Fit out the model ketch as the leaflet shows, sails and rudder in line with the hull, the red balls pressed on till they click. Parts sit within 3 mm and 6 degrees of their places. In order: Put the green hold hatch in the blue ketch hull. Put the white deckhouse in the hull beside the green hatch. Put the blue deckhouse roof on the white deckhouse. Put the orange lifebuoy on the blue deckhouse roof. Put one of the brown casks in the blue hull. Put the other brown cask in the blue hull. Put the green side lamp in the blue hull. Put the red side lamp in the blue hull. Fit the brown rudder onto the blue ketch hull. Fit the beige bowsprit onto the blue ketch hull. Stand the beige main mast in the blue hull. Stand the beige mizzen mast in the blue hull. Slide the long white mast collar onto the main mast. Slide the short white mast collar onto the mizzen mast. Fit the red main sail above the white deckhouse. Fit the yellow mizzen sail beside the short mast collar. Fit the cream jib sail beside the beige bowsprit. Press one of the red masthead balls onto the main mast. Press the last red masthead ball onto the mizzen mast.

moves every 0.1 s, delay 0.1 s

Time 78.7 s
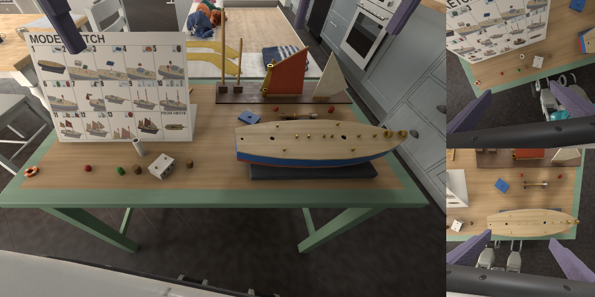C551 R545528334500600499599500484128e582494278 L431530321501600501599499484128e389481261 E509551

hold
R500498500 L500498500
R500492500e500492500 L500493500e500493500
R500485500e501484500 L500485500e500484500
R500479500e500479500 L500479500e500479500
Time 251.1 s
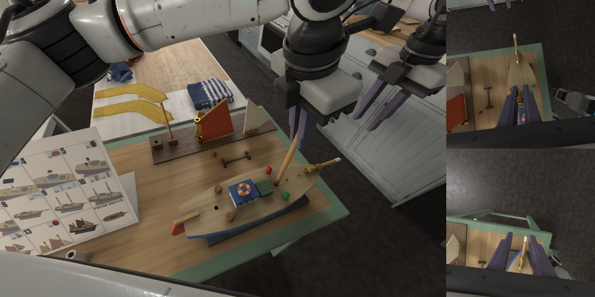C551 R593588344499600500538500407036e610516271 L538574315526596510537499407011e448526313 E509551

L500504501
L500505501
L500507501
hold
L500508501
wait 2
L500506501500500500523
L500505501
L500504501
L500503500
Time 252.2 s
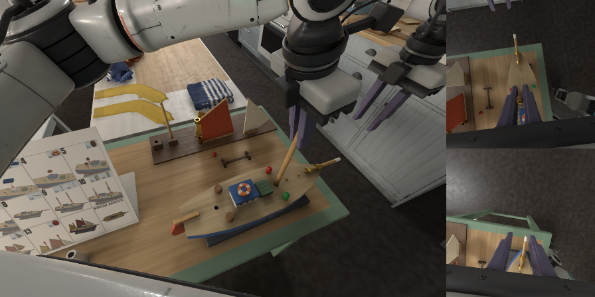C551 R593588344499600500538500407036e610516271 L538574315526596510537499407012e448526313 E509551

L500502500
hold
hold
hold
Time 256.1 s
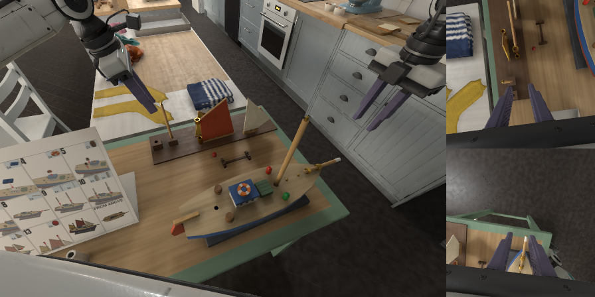C551 R593588344499600500538500407036e610516271 L444592365527596509536499407034e387541296 E509551

L494531523
L507532518
L514529513
L516523509e512506508
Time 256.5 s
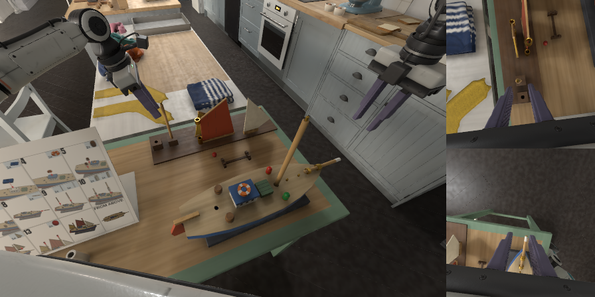C551 R593588344499600500538500407036e610516271 L445605373527596509536499407034e393546300 E509551

L514516506
L511511504
L506507502
L503504501
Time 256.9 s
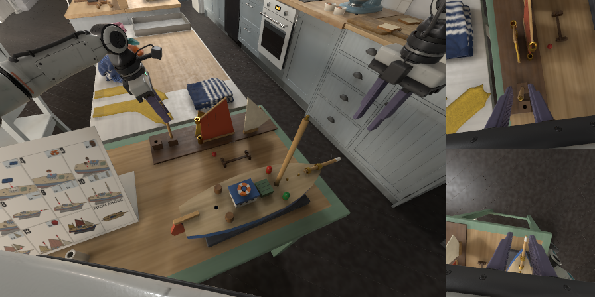C551 R593588344499600500538500407036e610516271 L449610375526596510536499407034e397547302 E509551

hold
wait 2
L500500499500500500494
hold
L500500499
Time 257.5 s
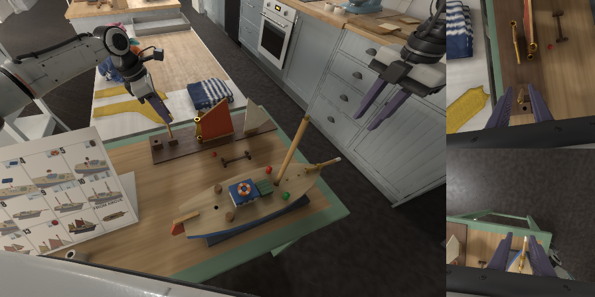C551 R593588344499600500538500407036e610516271 L450611375526596510537499407034e397547302 E509551

hold
hold
L500500500500500500494
hold
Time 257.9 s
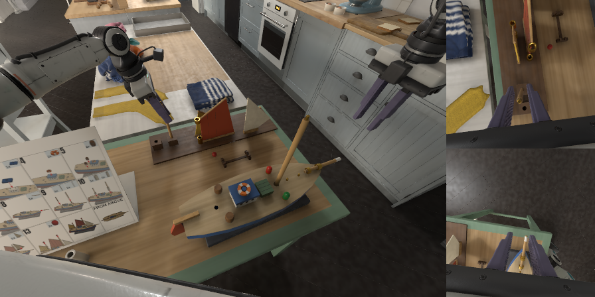C551 R593588344499600500538500407036e610516271 L450611375526596510537499407022e397547302 E509551

L500500500500500500494
hold
L500500500500500500494
hold
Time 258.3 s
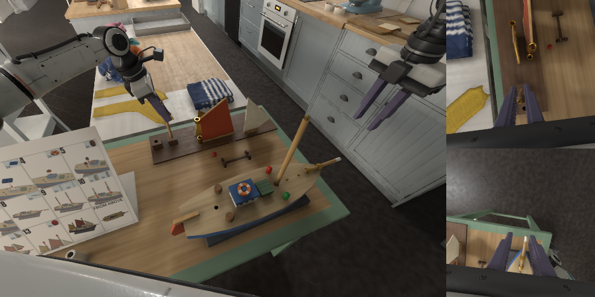C551 R593588344499600500538500407036e610516271 L450611375526596510537499407010e397547302 E509551

L500500500500500500497
hold
L500500500500500500497
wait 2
L500496500
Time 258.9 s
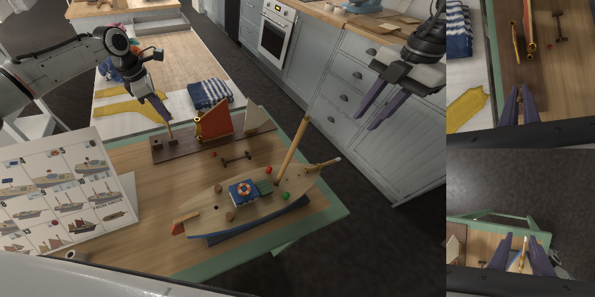C551 R593588344499600500538500407036e610516271 L450611375526596510537499407009e397547302 E509551

L500492500
L500490500
L500490500
L500491500
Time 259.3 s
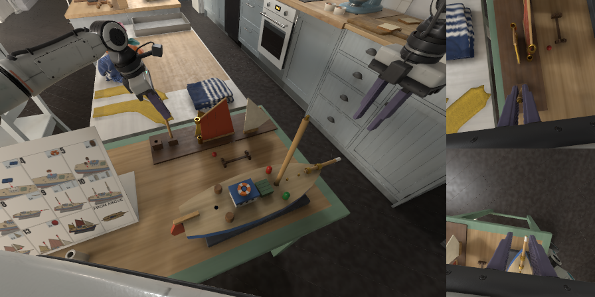C551 R593588344499600500538500407036e610516271 L450607375526596510537500407009e396546302 E509551

L500491500
L500491500
L500490500
L500490500
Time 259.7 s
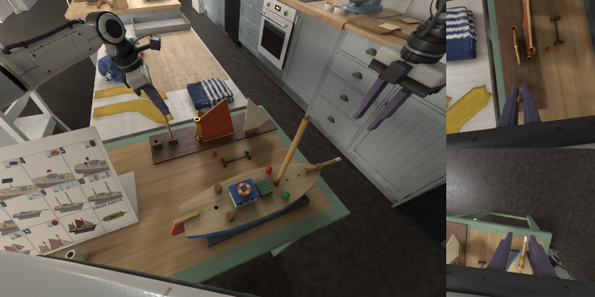C551 R593588344499600500538500407036e610516271 L450603375526596510537499407009e396544302 E509551

L500489500
L500486499
L501482497
L505478488
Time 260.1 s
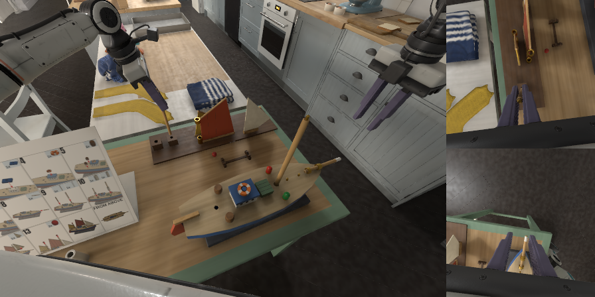C551 R593588344499600500538500407036e610516271 L450596374526596510537500407009e396542302 E509551

L509476477
L512476470e487490491
L514477468499500499500e487490491
L516480466
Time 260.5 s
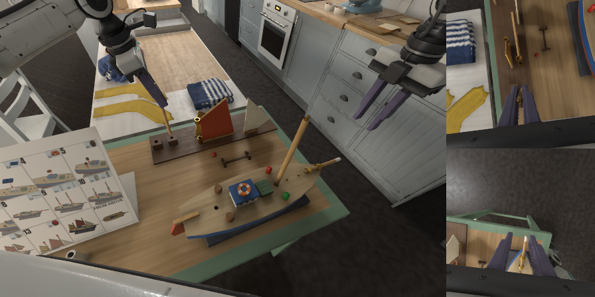C551 R593588344499600500538500407036e610516271 L455586363527596510537500407009e391538299 E509551

L518482465
L520483465
L521485466
L522488466
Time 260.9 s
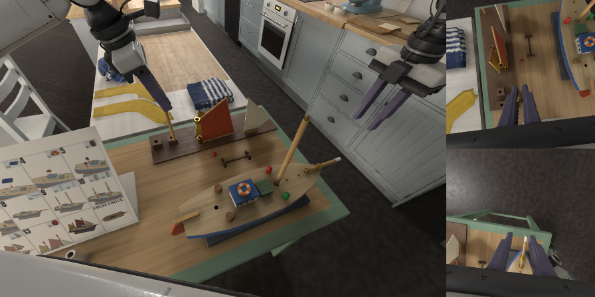C551 R593588344499600500538500407036e610516271 L463579348527596510537500407009e388536297 E509551

L523489466
L523488466
L524487465
L524491465
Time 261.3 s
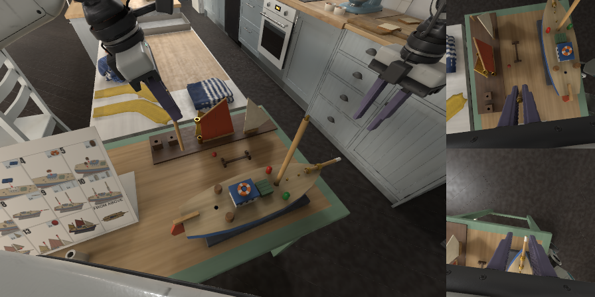C551 R593588344499600500538500407036e610516271 L473573332527596510537499407009e390534298 E509551

L524496465e508493506
L523499466
L522501466
L522503466
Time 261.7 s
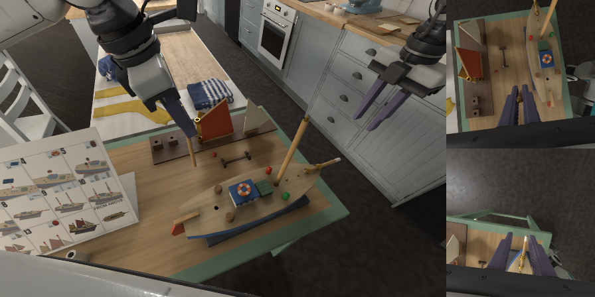C551 R593588344499600500538500407036e610516271 L484573317527596510537499407009e395532301 E509551

L522503465
L522504464
L520507466
L515514475
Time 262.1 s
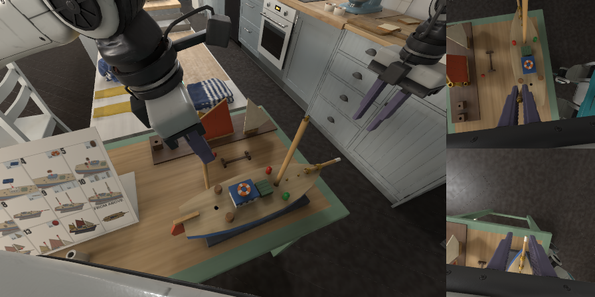C551 R593588344499600500538500407036e610516271 L493575302527596510537499407009e403530306 E509551

L509519486
L505518493
L503514497
L501510499
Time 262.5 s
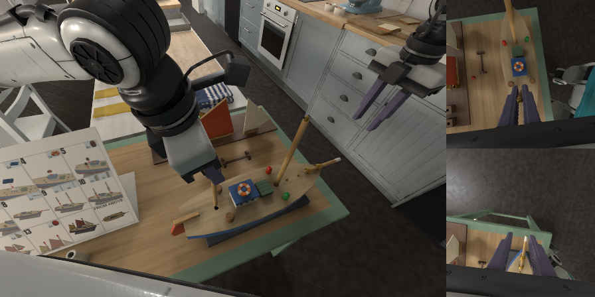C551 R593588344499600500538500407036e610516271 L496583298527596509537499407009e406534308 E509551

L501506500
hold
hold
hold
L499501501
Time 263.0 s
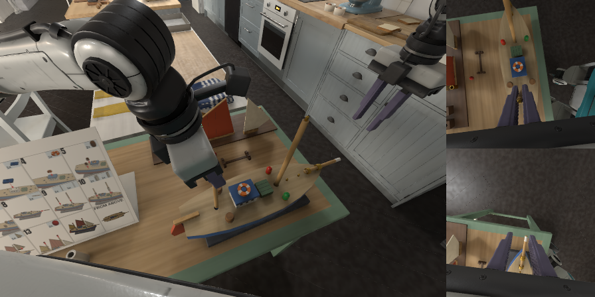C551 R593588344499600500538500407036e610516271 L496584298527596509537499407009e406535308 E509551

L499503501
L500504501
L500504501
L500503500
